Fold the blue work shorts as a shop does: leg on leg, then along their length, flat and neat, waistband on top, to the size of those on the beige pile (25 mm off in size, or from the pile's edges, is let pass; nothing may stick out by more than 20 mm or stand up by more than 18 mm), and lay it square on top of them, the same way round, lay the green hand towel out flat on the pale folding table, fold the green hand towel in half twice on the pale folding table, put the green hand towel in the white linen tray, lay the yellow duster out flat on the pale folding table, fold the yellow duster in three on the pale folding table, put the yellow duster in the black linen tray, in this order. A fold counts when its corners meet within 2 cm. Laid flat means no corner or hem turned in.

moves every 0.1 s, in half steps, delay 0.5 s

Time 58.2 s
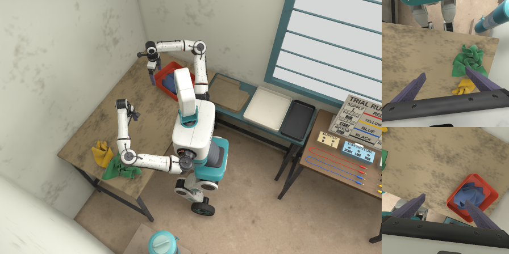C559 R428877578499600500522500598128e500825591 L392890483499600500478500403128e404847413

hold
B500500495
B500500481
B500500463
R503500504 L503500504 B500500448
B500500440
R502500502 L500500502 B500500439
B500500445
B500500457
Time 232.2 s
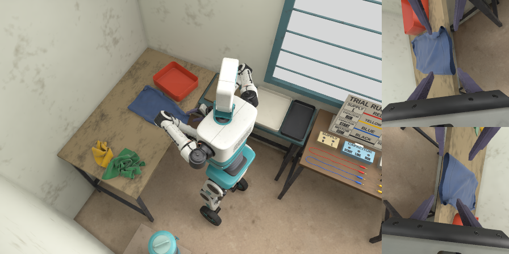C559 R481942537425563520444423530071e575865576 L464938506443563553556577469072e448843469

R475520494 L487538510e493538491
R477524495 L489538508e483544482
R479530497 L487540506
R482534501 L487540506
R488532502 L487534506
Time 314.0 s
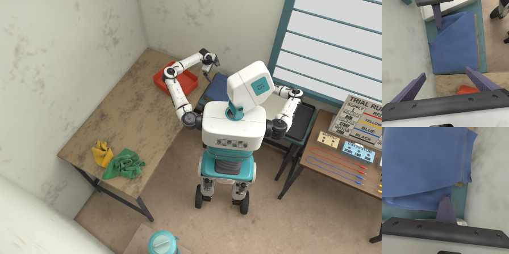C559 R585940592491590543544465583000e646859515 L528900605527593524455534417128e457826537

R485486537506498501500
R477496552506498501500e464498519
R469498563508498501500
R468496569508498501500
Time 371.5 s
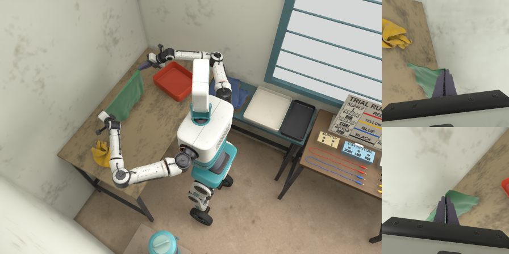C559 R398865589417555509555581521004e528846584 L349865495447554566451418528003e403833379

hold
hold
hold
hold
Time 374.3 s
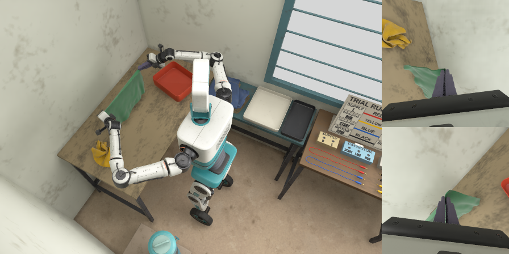C559 R398866589417555509555581521004e528846584 L349865495447554566451418528003e403833379

R487530510 L490526503
R495528505 L498526498500498500500
R504528501 L505528493500498498500
R516528496500500498500 L512526488497498496500
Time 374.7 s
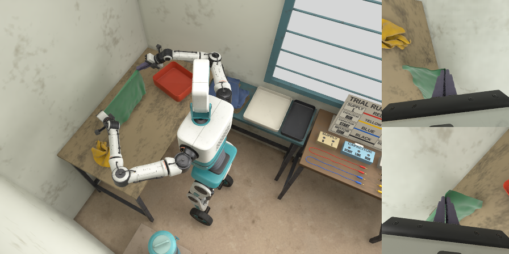C559 R392870591417555509555580521004e523846584 L345869497447554566450418528003e402834382

R529526490497500496500 L524526482497498496500
R538526484497502494500 L533526477497498496500
R542528482497502494500 L541528474497500494500
R545530479 L545530473497500494500
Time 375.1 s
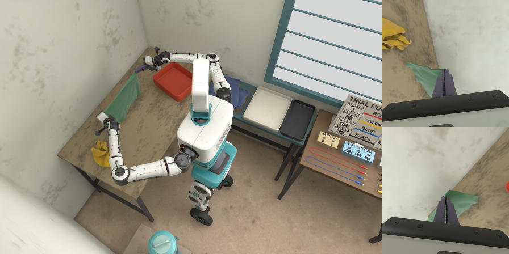C559 R391876592417555510556580521004e522848583 L344875498447554565450418527003e401836383

R549532477497502494500 L546534471495498495500
R555536476497502492500 L552536470495498495500
R559540473497500494500 L556540465495500495500
R562544470497500494500 L559544463497500494500
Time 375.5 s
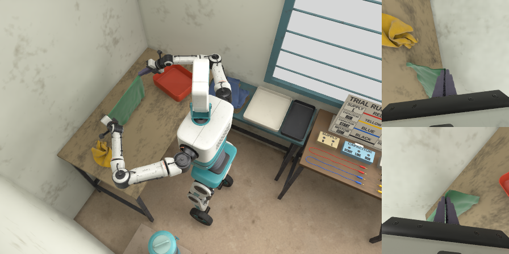C559 R397882588419558509558579520004e528850584 L351881495449557565448420529003e403838378

R562544469497500492500 L559544463497498492500e514508470
R562546470497502490500 L559546465495498493500
R563552472498500484500 L558550467495500493500
R563558474499498478500 L558556467495500493500
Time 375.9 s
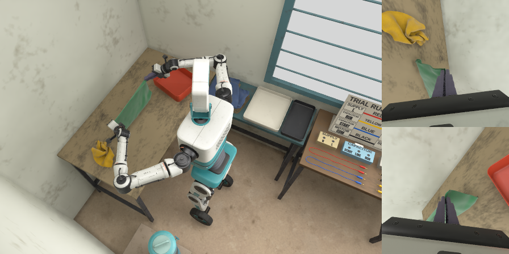C559 R408890582421560508561577518004e537851584 L362889489451560563445422531003e405841373

R561560473498498474500 L556558465497498492500
R559562473500498472500 L556560465497498492500
R559564473500498470500 L556564465495500493500
R558566471500498470500 L554564466495500493500
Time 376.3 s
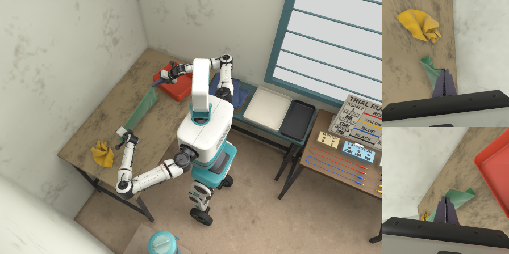C559 R421900576425566506566573517004e546852584 L375899482454563562441426532003e407844367

R558562471500498472500e492500501 L552564468495498493500
R557558473500498472500 L552560470495498493500e507518491
R553556476500498472500 L548556471495500493500
R551554476500498472500 L546552471495500493500
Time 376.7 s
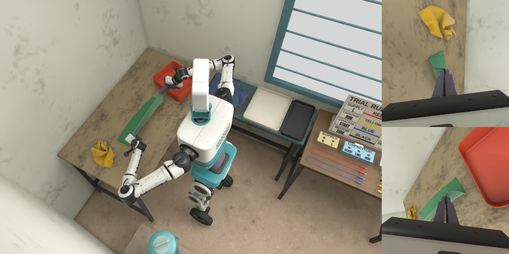C559 R433914569438579503578560518004e548852583 L387912475457567560438430534003e410850363

R549550478500496472500 L545550473497498494500
R548546481502496473500 L543546473497498494500
R544542481502496473500 L541542474495498495500
R542538482502496473500 L537540476495498495500
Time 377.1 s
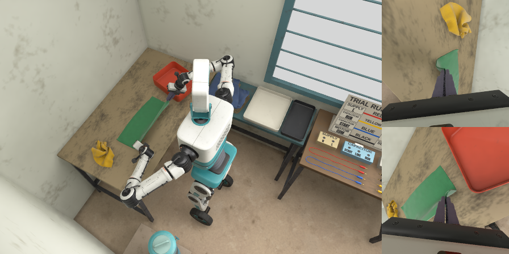C559 R445927563455589501588544520004e546853583 L398925470460571558434434536003e412854360

R540536484502496473500 L535538479497500492500
R534532487504496475500 L531532479497500494500
R523518493504496483500 L520518485497498496500
R512506498
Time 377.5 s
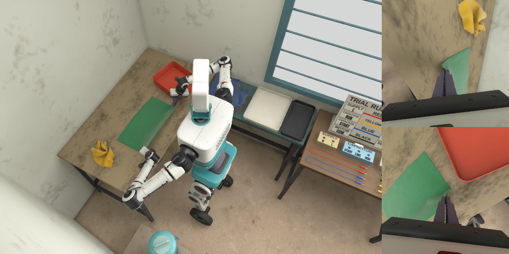C559 R454937558472596500594527523004e542855584 L408935464463574556432437537003e414859359

hold
hold
R508506499500504512500 L503504493500500502500
R516510496498508527500 L511508490503500506500
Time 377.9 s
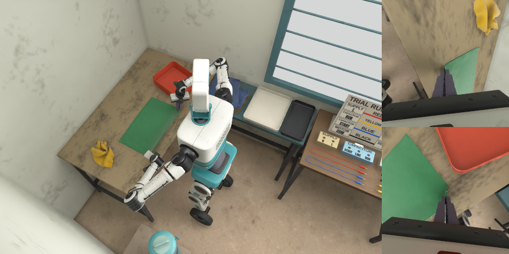C559 R460943555487599500596512527004e536858583 L414942461466576555430440538003e415862358

R519510495499508533500 L516508487503498508500
R519508495499508533500 L516508485503498506500
R518508495497508533500 L514510488503498506500
R518506495497508535500 L514512488503498506500e504510499
R518506495497508535500 L516510487501498506500
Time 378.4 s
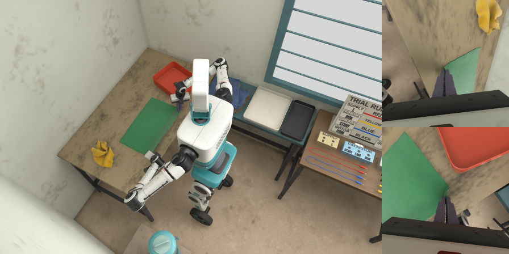C559 R461944554481598500595518525004e543858583 L415943461466576556430440539003e416863358

R518504495497508531500 L512508488501498506500
R514502496499506518500 L507504491
L501500496500498502500
hold
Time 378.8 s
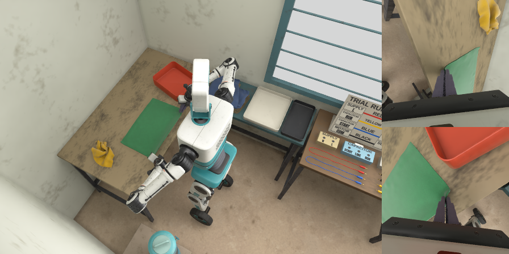C559 R465946553458591500589541519004e559855580 L419945459462572558433436537003e418866357

hold
L497500496500500500500
R500496502500502500514 L497498496500500500514
R503494504500502500506 L499496496500498500507
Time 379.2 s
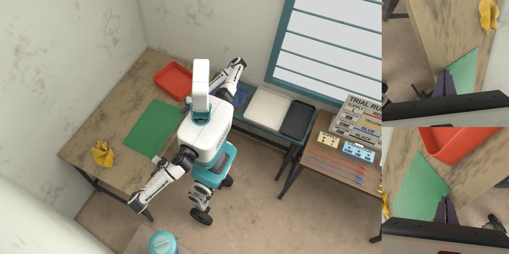C559 R468947551442582500581557515004e565853578 L421946457460571558435433536003e418868357

R507494503500500502515 L501492494500498500516
R507492503 L501492494
R506492501500500500524 L502492498500500500511
R504492501 L502492498
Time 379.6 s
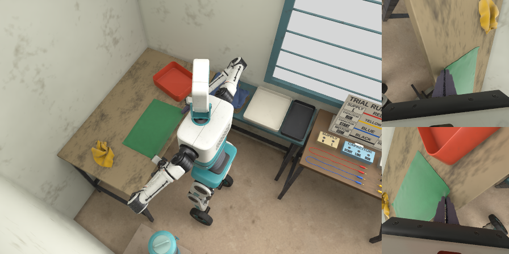C559 R468947551442582500581557515004e565853578 L422946457460570559435433536003e418868357

L502494498
R502496500
hold
hold
